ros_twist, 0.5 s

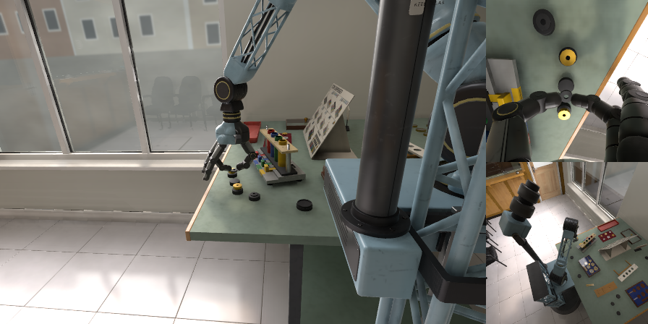R 464 493 57, -1 3 -100, -30 95 3, 15, tips 0 -21 158, 30 99 175, 0 17 160, -30 101 174. Base. Camera -404 337 441, 92 13 -38, 12 -99 -5

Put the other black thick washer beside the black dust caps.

twist: {linear: {x: -0.002, y: 0.002, z: -0.015}, angular: {x: 0.00, y: 0.00, z: 0.00}}
gripper: {position: 0.000}
thumb: {thumb_x: 0.000, thumb_y: 0.000, thumb_z: 0.000}
index: {index_x: 0.000, index_y: 0.000, index_z: 0.000}
middle: {middle_x: 0.000, middle_y: 0.000, middle_z: 0.000}
ring: {ring_x: 0.000, ring_y: 0.000, ring_z: 0.000}
cmd_vel: {linear: {x: 0.000, y: 0.000}, angular: {z: 0.000}}
